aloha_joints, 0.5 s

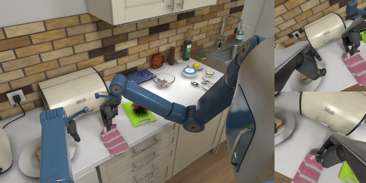R joints 16 15 0 104 13 -102 54, 695 -320 958, -12 44 -89, 65 -64 -40, 0, tips 22 55 175, 24 76 176, 9 64 89, -14 61 80, -31 59 72. L joints 69 13 -81 73 72 -49 18, 804 -164 1039, -16 -16 -97, -72 69 0, 23, tips 22 -35 177, 22 -98 178, 9 -62 105, -14 -57 94, -30 -56 85. Torso joints 568. Camera 370 439 1765, 16 -80 -58, -98 -19 -2
[1.212, 0.234, -1.418, 1.272, 1.248, -0.848, 0.317, 0.17, 0.022, -0.035, 0.177, 0.022, -0.098, 0.178, 0.009, -0.062, 0.105, -0.014, -0.057, 0.094, -0.030, -0.056, 0.085, 0.277, 0.264, 0.003, 1.822, 0.228, -1.782, 0.944, 0.00, 0.022, 0.055, 0.175, 0.024, 0.076, 0.176, 0.009, 0.064, 0.089, -0.014, 0.061, 0.080, -0.031, 0.059, 0.072, 0.568]

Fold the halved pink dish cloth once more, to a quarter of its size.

[1.203, 0.212, -1.420, 1.251, 1.371, -0.913, 0.080, 0.17, 0.022, -0.036, 0.177, 0.021, -0.097, 0.178, 0.009, -0.062, 0.106, -0.014, -0.057, 0.094, -0.030, -0.055, 0.084, 0.278, 0.264, 0.004, 1.822, 0.228, -1.782, 0.943, 0.00, 0.024, 0.072, 0.169, 0.026, 0.059, 0.169, 0.009, 0.064, 0.090, -0.015, 0.061, 0.080, -0.030, 0.059, 0.072, 0.568]
